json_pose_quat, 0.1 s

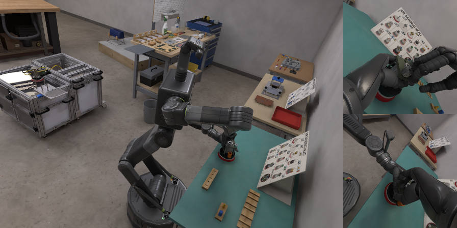R 342 9 942, 1 0 -100, 26 97 0, 23, tips 15 26 124, 26 69 126, 4 59 123, -10 41 66, -21 39 60. L 388 21 898, 32 -94 -8, -95 -33 1, 51, tips 16 -18 128, 27 -86 127, 4 -82 131, -13 -118 118, -30 -109 99. Base. Camera 106 -1127 1840, -9 82 -56, 97 21 14
{"right": {"position": [0.342, 0.009, 0.942], "rotation": [0.004, 0.131, 0.991, 0.000], "gripper": 0.023, "thumb": [0.015, 0.026, 0.124], "index": [0.026, 0.069, 0.126], "middle": [0.004, 0.059, 0.123], "ring": [-0.010, 0.041, 0.066], "little": [-0.021, 0.039, 0.060]}, "left": {"position": [0.388, 0.021, 0.898], "rotation": [0.396, 0.600, -0.424, 0.551], "gripper": 0.051, "thumb": [0.016, -0.018, 0.128], "index": [0.027, -0.086, 0.127], "middle": [0.004, -0.082, 0.131], "ring": [-0.013, -0.118, 0.118], "little": [-0.030, -0.109, 0.099]}, "base": [0.000, 0.000, 0.000]}

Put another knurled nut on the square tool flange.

{"right": {"position": [0.339, 0.013, 0.940], "rotation": [0.000, 0.125, 0.992, -0.002], "gripper": 0.031, "thumb": [0.015, 0.028, 0.124], "index": [0.025, 0.070, 0.126], "middle": [0.007, 0.071, 0.127]}, "left": {"position": [0.388, 0.015, 0.896], "rotation": [0.392, 0.602, -0.427, 0.549], "gripper": 0.036, "thumb": [0.018, -0.049, 0.123], "index": [0.025, -0.067, 0.127], "middle": [0.003, -0.072, 0.129], "ring": [-0.014, -0.117, 0.118], "little": [-0.031, -0.110, 0.098]}}
